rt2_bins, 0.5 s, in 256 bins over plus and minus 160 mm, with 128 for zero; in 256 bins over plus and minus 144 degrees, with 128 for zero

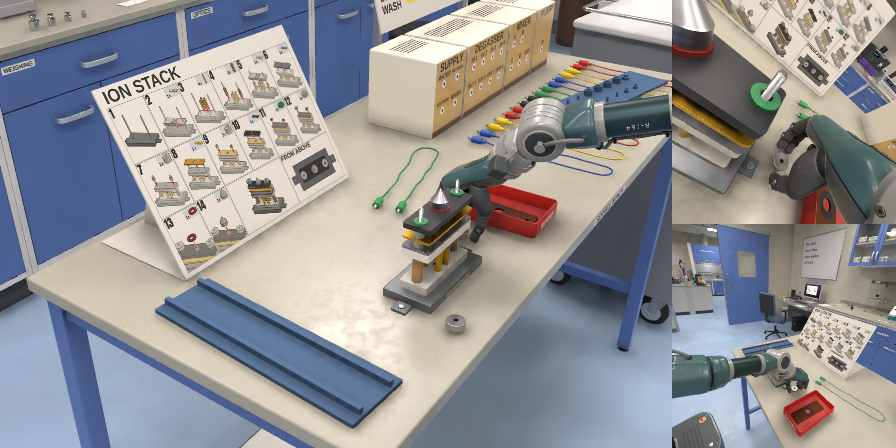R 451 -508 16, 1 0 -100, 99 -17 1, 36, tips 15 21 125, 24 72 125, 6 73 125, -10 41 66, -21 39 60. Base. Camera 167 528 636, 38 -78 -50, -90 -44 0

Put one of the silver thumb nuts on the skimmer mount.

0 128 128 128 128 128 128 192 128 134 128 128 123 128 128 123 128 128 128 128 128 128 128 128 128 128
